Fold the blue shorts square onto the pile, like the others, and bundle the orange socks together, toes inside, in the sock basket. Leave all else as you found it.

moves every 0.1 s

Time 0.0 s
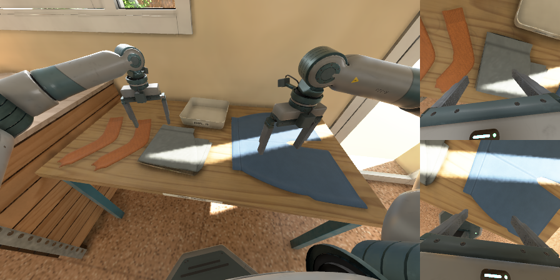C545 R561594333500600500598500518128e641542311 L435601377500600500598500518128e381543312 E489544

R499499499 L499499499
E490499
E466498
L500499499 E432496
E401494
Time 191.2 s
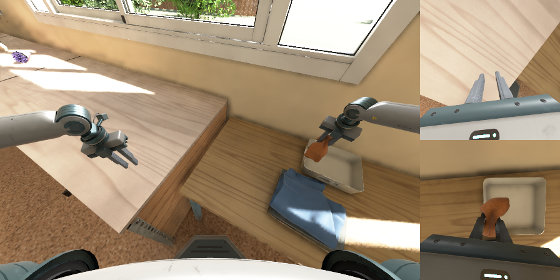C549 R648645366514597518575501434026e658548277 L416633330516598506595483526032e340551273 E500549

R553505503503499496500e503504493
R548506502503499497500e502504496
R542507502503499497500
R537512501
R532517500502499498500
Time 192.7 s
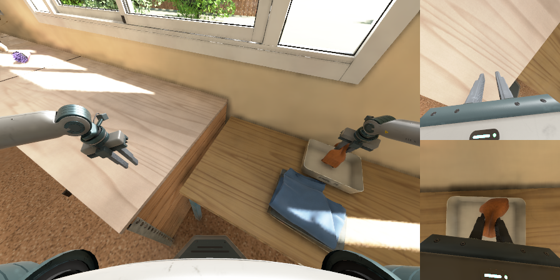C549 R681661368520595524577500436026e658556277 L416633330516598506595483526032e340551273 E500549

hold
R499497500
R498497500
R498497500
hold
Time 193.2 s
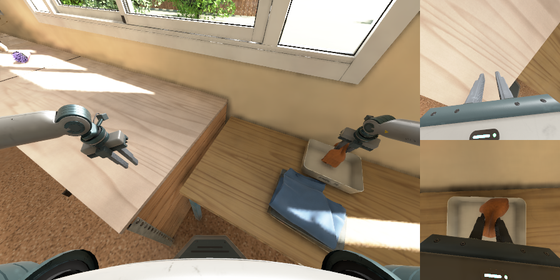C549 R681660368520595524577500436026e658556277 L416633330516598506595483526032e340551273 E500549

hold
hold
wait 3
R499500499
R499506498
R498512498e498510503
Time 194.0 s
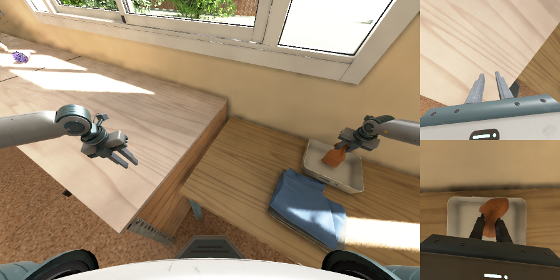C549 R681661368520595524577500436026e658556277 L416633330516598506595483526032e340551273 E500549

R497516496
R496516494
R493513491
R491511488
R489509486500500501500
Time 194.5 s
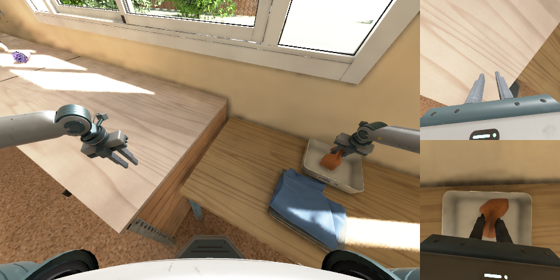C549 R679668365520595524577499436026e658559277 L416633330516598506595483526032e339551273 E500549

R488508485499500502500
R488508485498500502500
R489508486498500502500
R492505490
hold
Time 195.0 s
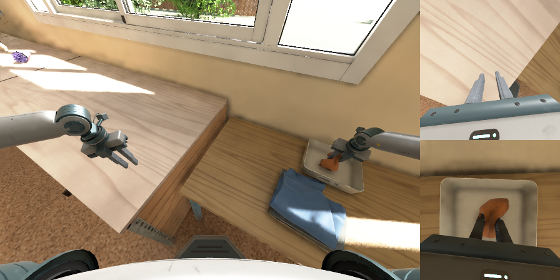C549 R674672360518596522577500436026e659560274 L416633330516598506595483526032e340551273 E500549

hold
hold
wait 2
R496502494497500502500
R492505490495500504500
R490508487493500505500
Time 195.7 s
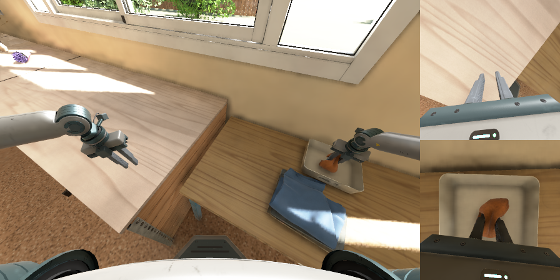C549 R673673358516597519577500436026e659560274 L416633330516598506595483526032e340551273 E500549

R490508488493500506500
R491508489493500506500
R492508490493500506500
R493508491493500505500
R493507492493500505500
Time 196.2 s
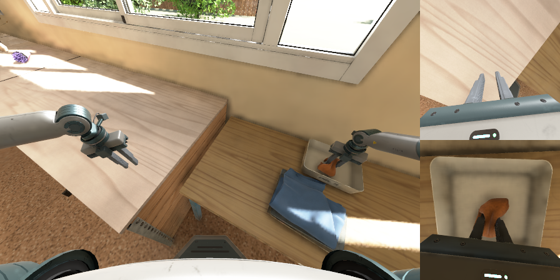C549 R669677353507599508577500436026e658562278 L416633330516598506595483526032e340551273 E500549

R494506493493500506500
R495506494494500506500
hold
hold
hold
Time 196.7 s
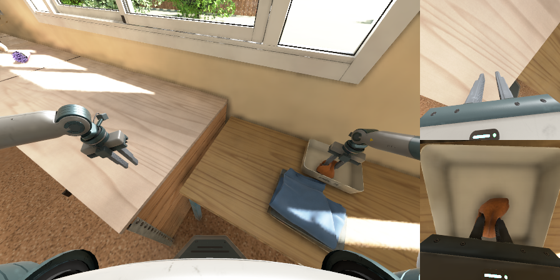C549 R667680351500600500577500436026e656565281 L416633330516598506595483526032e340551273 E500549

hold
R500499499500500500540
R500498499500500500540
R499498499500500500540
R499498500500500500540
R499498499500500500540
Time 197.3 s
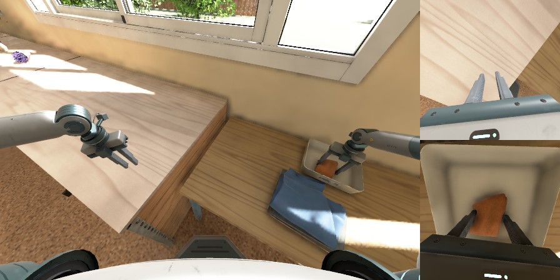C549 R667680351500600500577500436097e656565281 L416633330516598506595483526032e340551273 E500549

R500499499500500500515
R500499499
hold
hold
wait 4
R499490499
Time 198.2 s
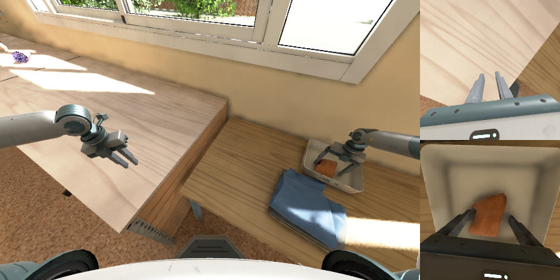C549 R667680351500600500577500436112e656565281 L416633330516598506595483526032e340551273 E500549

R499480499
R500469499
R500464499
R499462499e505482492
R499462499e505484491
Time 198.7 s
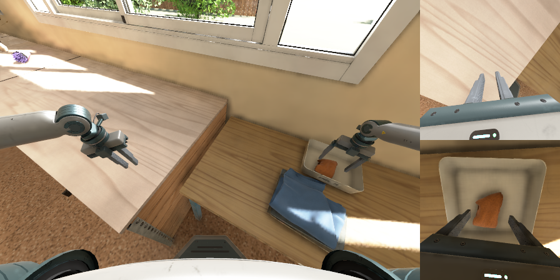C549 R667666351500600500577500436112e658559277 L416633330516598506595483526032e339551273 E500549

R499466500e503487493 Le501498502
R500471499
R500481499
hold
hold
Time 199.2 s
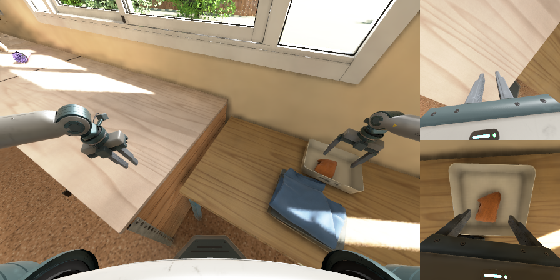C549 R667657351500600500577500436112e660555273 L416633330516598506595483526032e340550273 E500549

hold
R497491496
R494482492500499500500
R490472488
R487467484500499500500
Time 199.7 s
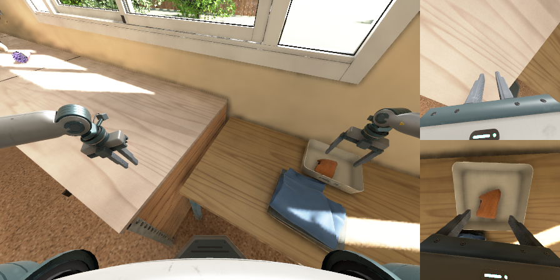C549 R665650349500600500577500437112e661553269 L416633330516598506595483526032e340550273 E500549

R485467480500499500500
R482469476500498500500
R479473473
R477475471499498500500
R476477469
